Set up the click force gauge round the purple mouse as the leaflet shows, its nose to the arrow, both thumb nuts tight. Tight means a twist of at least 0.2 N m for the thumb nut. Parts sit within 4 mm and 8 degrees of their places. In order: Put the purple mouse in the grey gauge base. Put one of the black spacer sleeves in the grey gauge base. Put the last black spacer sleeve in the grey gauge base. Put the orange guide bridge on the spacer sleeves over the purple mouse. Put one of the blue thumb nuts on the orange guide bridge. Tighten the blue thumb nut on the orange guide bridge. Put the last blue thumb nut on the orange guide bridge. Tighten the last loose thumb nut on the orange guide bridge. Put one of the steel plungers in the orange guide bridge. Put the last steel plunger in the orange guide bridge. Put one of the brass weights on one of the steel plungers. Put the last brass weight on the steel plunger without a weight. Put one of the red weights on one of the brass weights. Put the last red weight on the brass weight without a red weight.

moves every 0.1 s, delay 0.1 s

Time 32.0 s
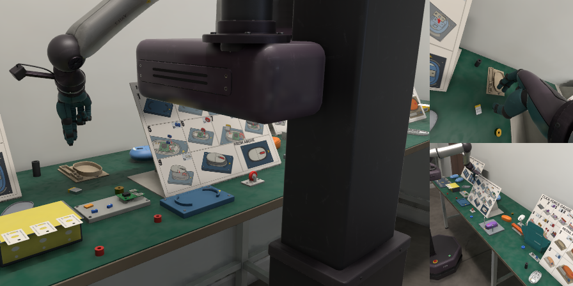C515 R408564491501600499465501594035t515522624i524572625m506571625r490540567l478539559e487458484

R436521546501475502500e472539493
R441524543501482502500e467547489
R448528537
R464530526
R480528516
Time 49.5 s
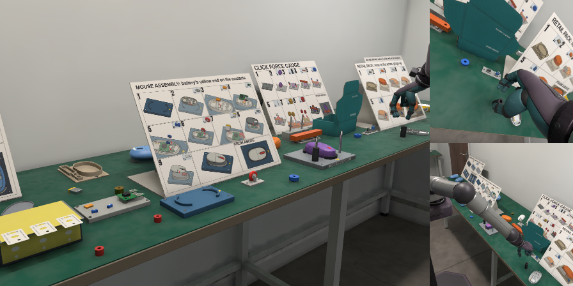C515 R678575625499600499452501588035t515522625i524571625m507571626r490540566l479539559e709459543

R508517506
hold
hold
hold
hold
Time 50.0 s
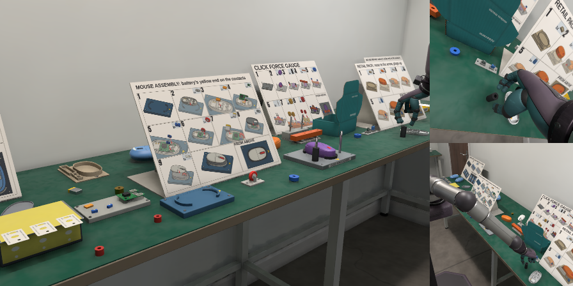C515 R684581629500600500452500588035t515522625i524571625m507571626r490540566l479539559e709468544

hold
hold
R500498498
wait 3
R498504499
R498509500500501500500
R497514500
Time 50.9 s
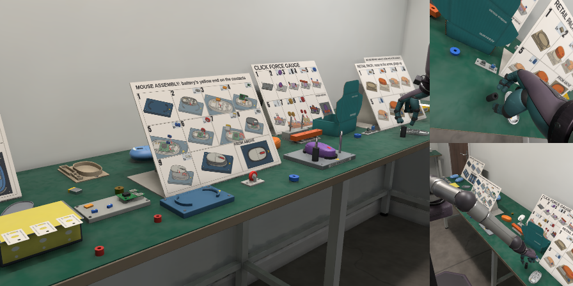C515 R684582629500600500453500588035t515522625i524571625m507571626r490540566l479539559e709469544

R499515500
R498514499
R499510499
R499506499
hold
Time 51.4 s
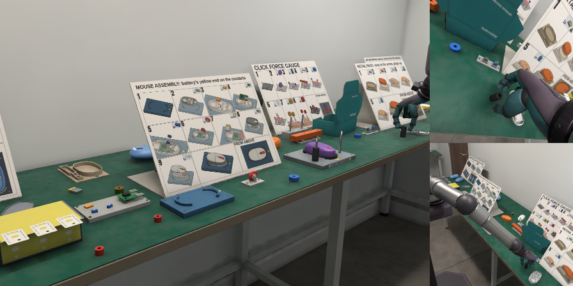C515 R683587629500600500453500588035t515522625i524571625m507571626r490540566l479539559e709473545

hold
hold
Rt500506500i500495500m500494500
hold
Rt500506500i500495500m500494500
Rt500505500i500495500m500494500
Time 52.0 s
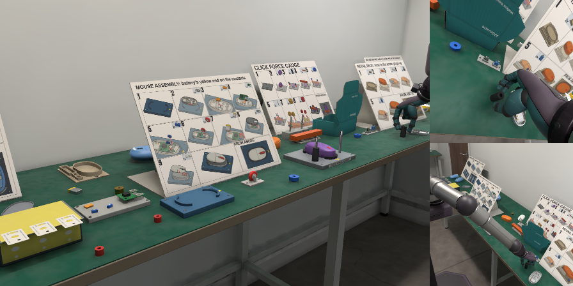C515 R683588629500600500453500588027t515526625i524567625m507567626r490540566l479539559e709474545

Rt500505500i500495500m500494500
Rt500505500i500495500m500494500
Rt500505500i500495500m500494500
Rt500500499i500494500m500499500
Rt500505498i499498499m499497498
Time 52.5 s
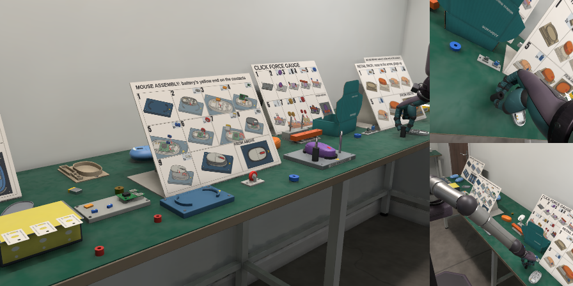C515 R683588629500600500453500588014t515531625i524561626m507560626r490540566l479539559e709474545

Rt501512496i498496498m499495497r500501498l500501498
Rt502517495i498496498m499494497r500500497l500500497
Rt501513497m500496498r500500497l501500497
R500498499t501511497i499494498m500495498r500500497l501500498
R500489499r500500497l501501498
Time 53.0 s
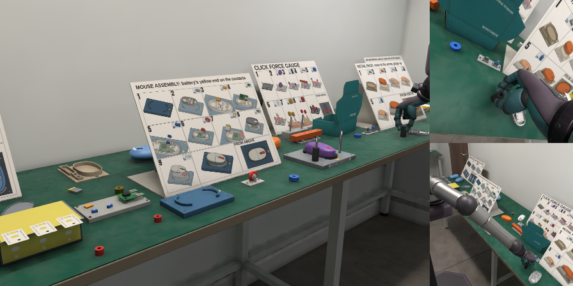C515 R683588629500600500453500588012t515533624i523561626m506559625r490540563l479539557e709474545

R499478498r500500497l500500498
R495464494
R488455488i499493498r500500497l500500498
R474455477t500512497l500501498
R460460465t500513496m500494497r500501498
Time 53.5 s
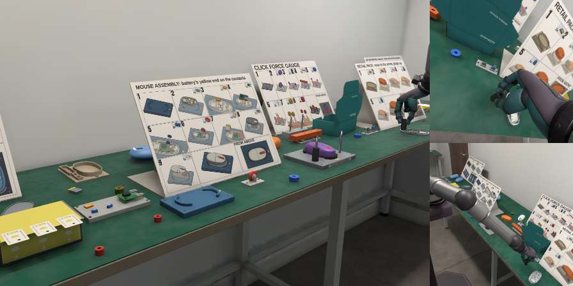C515 R682579628500600500453500588012t515533624i523561626m506559625r490540559l479539554e709464544

R447471455t501514495i499492497m500493497l500501499
R441479450t501515495r499501499l500501499
R438485447499499500500r499501499
R437488447l500501499
R437489446r500501499e474475504
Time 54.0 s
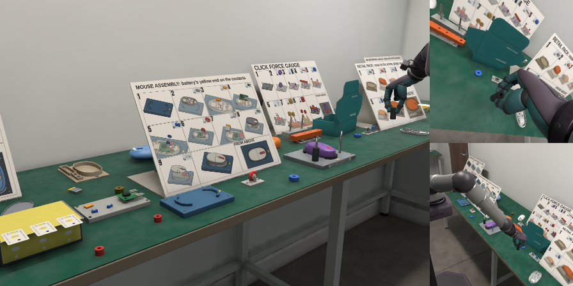C515 R661567611500600500453500588011t515533624i524560625m506558625r490541557l478541552e703445541

R438490446e472479506
R438489447e469481508
R438488448r500502499
R437489448500499500500
R437489447
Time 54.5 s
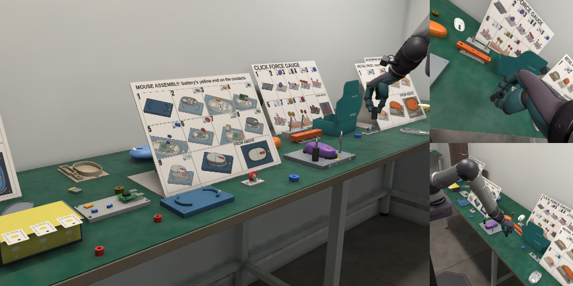C515 R636562590500600500453500588011t515533624i524560625m506558625r490542556l478542551e691435544

R437490447e453491513
R439491448e451495513
R445496452e454503514
R454503458e458510515
R468512470e469519516
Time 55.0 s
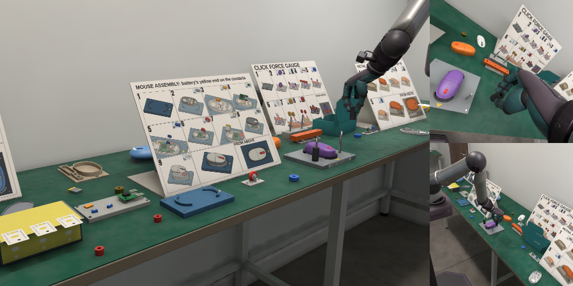C515 R608559567500600500452500588011t515533624i524560625m506558625r490543556l478542551e669433551

R481517482e481524516
R492514492
hold
R500503498
hold
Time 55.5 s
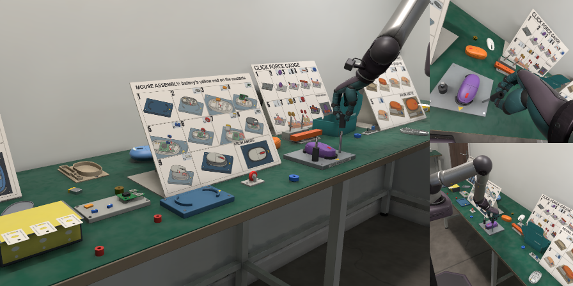C515 R601564561500600499452500588011t515533624i524560625m506558625r490543556l478542551e664439555

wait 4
R501500500
hold
hold
R502500500
R502502501502500501500
R502504501502500502500
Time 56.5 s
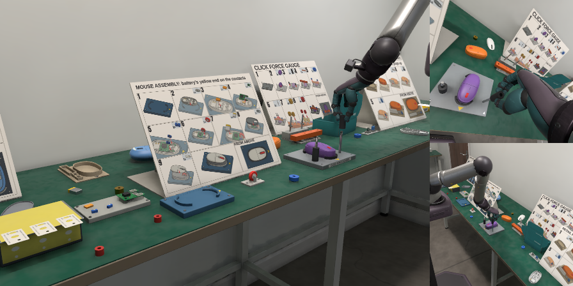C515 R601564562500600500452500588011t515533624i524560625m506558625r490543556l478542551e664439555

R501506500
R501507500
R501507499
R501507499
R500507499
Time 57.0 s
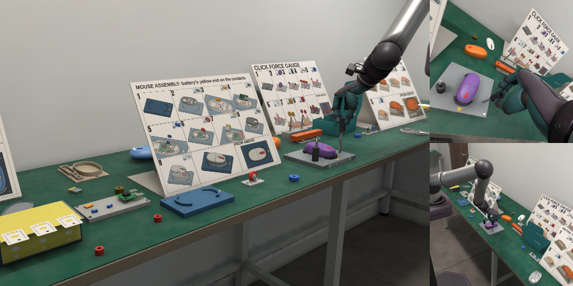C515 R602567562498600501452498588011t515533624i524560625m506558625r490543556l478542551e666443557

R500505499
R500503499
hold
hold
hold
R501506499
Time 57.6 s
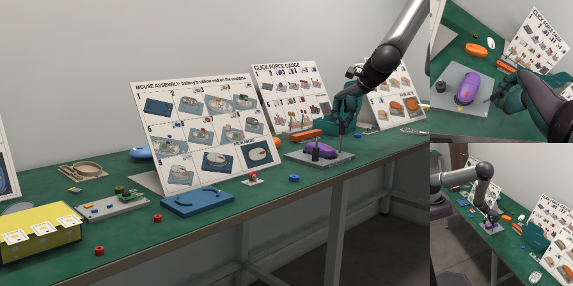C515 R602569562498600501452498588011t515533624i524560625m506558625r490543556l478542551e666445558

R500512499
R500521499
R501527500e501530509
R501531500e501535509
R501530499e501534508
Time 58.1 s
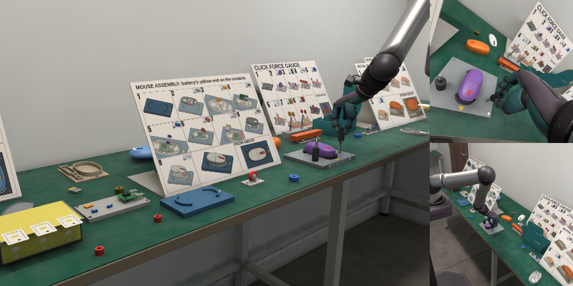C515 R602577562498600501452498588011t515533624i524560625m506558625r490543556l478542551e665454560

R501525499t502515495i498491497
R501519499
R501511499
hold
hold
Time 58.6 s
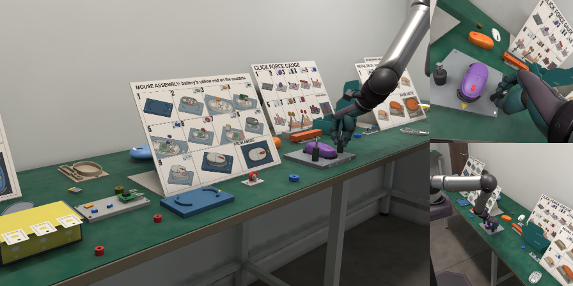C515 R602585562498600501452498588011t515533624i524560625m506558625r490543556l478542551e665462562

hold
Rt501511497i499493498m500496498
Rt500504499i500498499m500499499
Rt500499500i500501500m500501500
R500500499t500497500i500503500m500503500
Rt500495500i500505500m500505500
Rt500489500i500511500m500513500r500498504l500498504
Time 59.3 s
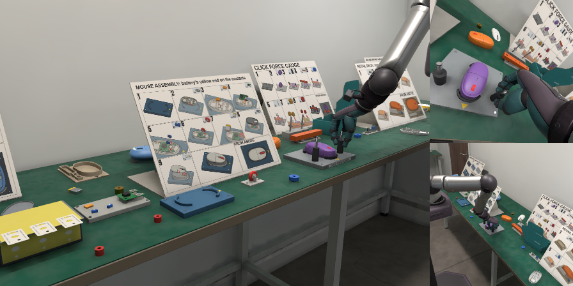C515 R602585562498600501452498588016t515531624i524563625m507561625r490543556l478542551e665463562

Rt500492500i500508500m500510500l500499503
Rr500498507l501498506
Rr500499504l500500503
Rr500500504l500500503
R501498499r500500502l500500502
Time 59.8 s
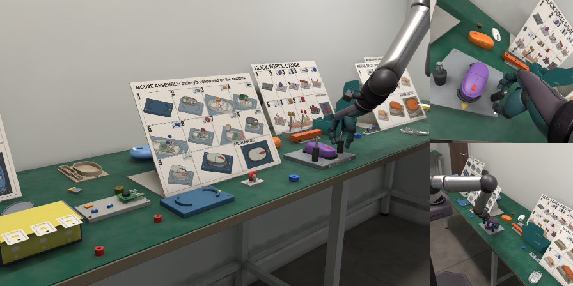C515 R602585562498600501452498588034t515522624i524572625m507571625r490541563l478540557e665463562

R501489499r500500502
R501478500r500500502
R500465500l501500501e503465492
R499459501r500499501e503458489
R498460507501499501500
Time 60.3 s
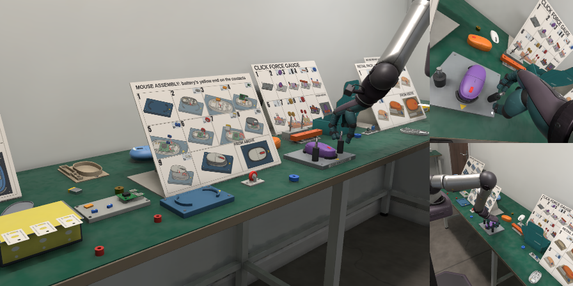C515 R602577562498600501452498588035t515522624i524572625m507571625r490541565l479540559e666453560

R495467516503497501500
R491480534504495502500
R486493551506494503500e503497498
R481504565506493504500e504513504
R479510571507492504500e503526508
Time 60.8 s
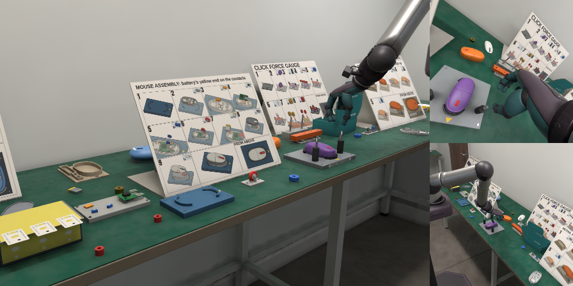C515 R599568572496600505448494585035t515522624i524572625m507571625r490540566l479540559e666445557

R478513574508492505500
R479515574508492505500
R480519570507492505500
R483524561506493505500
R488527542505495504500
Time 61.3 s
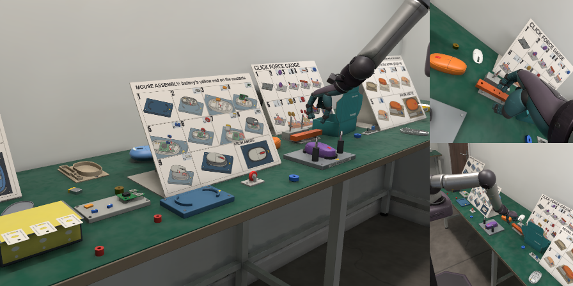C515 R590573602489598514440482578035t515522624i524572625m507571625r490540566l479540559e667457561

R494527524504497503500
R497519509
hold
R500503500
hold
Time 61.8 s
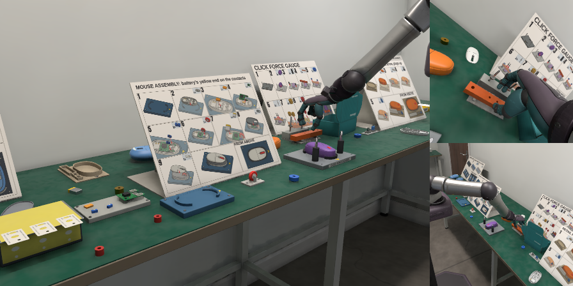C515 R586582614485597518437477574035t515522624i524572625m507571625r490540566l479540559e668473563

hold
hold
R501505499501499500500
R501510498
R501516498
